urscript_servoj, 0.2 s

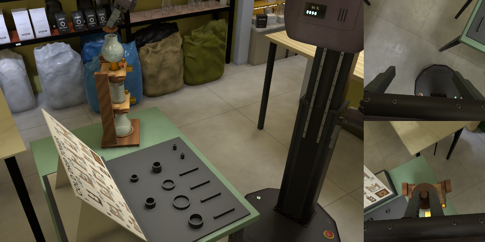R joints 70 110 -64 101 -68 -13 126, 386 -667 494, 39 -40 -83, -71 -71 0, 16. L joints -55 23 -14 145 19 -67 8, 254 198 255, 34 -1 -94, 0 -100 1, 110. Torso joints 895. Base. Camera 1144 289 866, -64 -53 -56, -63 77 0
servoj([1.2237, 1.9238, -1.1221, 1.7644, -1.1929, -0.2226, 2.1925]) # right
rq_move(217) # right
servoj([-0.9545, 0.3980, -0.2446, 2.5232, 0.3359, -1.1762, 0.1322]) # left
rq_move(0) # left
set_torso([0.895])
set_base([0.000, 0.000, 0.0000])

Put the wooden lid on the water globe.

servoj([1.2190, 1.9286, -1.1371, 1.7619, -1.1705, -0.2240, 2.1876]) # right
rq_move(255) # right
servoj([-0.9553, 0.3962, -0.2432, 2.5231, 0.3342, -1.1758, 0.1316]) # left
set_base([0.000, 0.000, -0.0001])
